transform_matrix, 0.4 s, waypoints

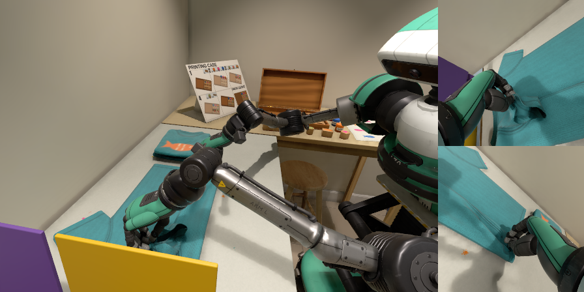R 656 -96 33, 0 -1 -100, 99 -16 0, 0, tips 15 52 119, 24 50 124, 4 58 126, -12 50 122, -28 52 109. L 770 171 44, 0 0 -100, -100 8 0, 0, tips 12 -46 121, 18 -56 125, 4 -55 125, -12 -50 122, -28 -53 109. Base. Camera 651 501 438, -3 -88 -47, -100 1 5
right matrix: 0.159 0.987 0.004 0.656 0.987 -0.159 -0.006 -0.096 -0.005 0.005 -1.000 0.033; gripper: 0.000; thumb: 0.015 0.052 0.119; index: 0.024 0.050 0.124; middle: 0.004 0.058 0.126; ring: -0.012 0.050 0.122; little: -0.028 0.052 0.109
left matrix: -0.079 -0.997 0.004 0.770 -0.997 0.079 -0.002 0.171 0.002 -0.004 -1.000 0.044; gripper: 0.000; thumb: 0.012 -0.046 0.121; index: 0.018 -0.056 0.125; middle: 0.004 -0.055 0.125; ring: -0.012 -0.050 0.122; little: -0.028 -0.053 0.109
base: 0.000 0.000 0.000

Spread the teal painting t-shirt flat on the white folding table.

right matrix: 0.181 0.983 0.001 0.658 0.983 -0.181 -0.003 -0.096 -0.003 0.001 -1.000 0.031; thumb: 0.019 0.072 0.107; index: 0.020 0.038 0.118; middle: 0.005 0.046 0.120; ring: -0.012 0.051 0.122; little: -0.028 0.051 0.109
left matrix: -0.076 -0.997 0.008 0.773 -0.997 0.076 -0.002 0.170 0.001 -0.008 -1.000 0.036; thumb: 0.020 -0.073 0.106; index: 0.020 -0.038 0.117; middle: 0.005 -0.047 0.120; ring: -0.012 -0.051 0.122
